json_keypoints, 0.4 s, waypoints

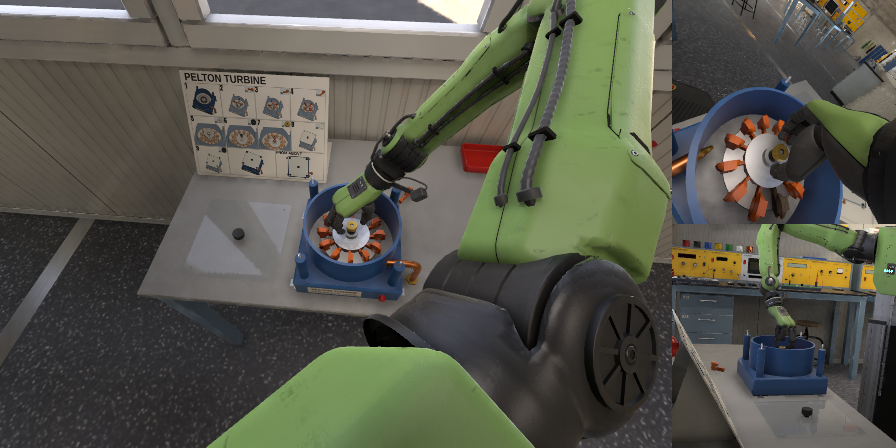R 372 -294 138, 2 -6 -100, 33 94 -5, 40, tips 15 19 124, 23 74 125, 6 74 125, -10 40 66. Base. Head -37 57. Camera 105 -42 707, 43 -33 -84, -61 -80 0
{"arm": {"points": [369.5, -286.5, 257.4, 362.4, -321.8, 139.1, 382.4, -265.4, 136.2], "thumb": [14.8, 19.2, 124.4], "index": [23.4, 74.1, 125.3], "middle": [5.8, 74.2, 125.3], "ring": [-9.9, 40.5, 65.7]}, "base": [0.0, 0.0, 0.000], "head": [-0.651, 1.001]}

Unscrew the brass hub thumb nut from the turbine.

{"arm": {"points": [373.5, -294.4, 254.1, 351.8, -313.7, 133.9, 396.0, -273.6, 134.3], "thumb": [14.9, 19.2, 124.4], "index": [23.3, 74.0, 125.4], "middle": [5.8, 74.7, 125.2], "ring": [-9.9, 40.5, 65.8]}, "base": [0.1, 0.0, 0.000]}
